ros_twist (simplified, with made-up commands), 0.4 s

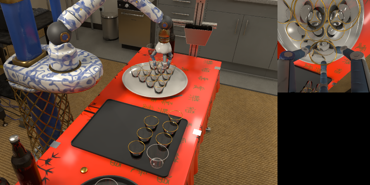R 475 334 145, 1 0 -100, 100 -2 1, 58, tips 0 -44 147, 34 21 146, -23 13 145. Base. Camera 822 -900 865, -30 75 -58, 93 38 1

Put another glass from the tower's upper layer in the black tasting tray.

twist: {linear: {x: 0.058, y: -0.214, z: -0.007}, angular: {x: -0.01, y: 0.02, z: 0.11}}
gripper: {position: 0.043}
thumb: {thumb_x: 0.000, thumb_y: 0.000, thumb_z: 0.000}
index: {index_x: 0.000, index_y: 0.000, index_z: 0.000}
middle: {middle_x: 0.000, middle_y: 0.000, middle_z: 0.000}
cmd_vel: {linear: {x: 0.000, y: 0.000}, angular: {z: 0.000}}
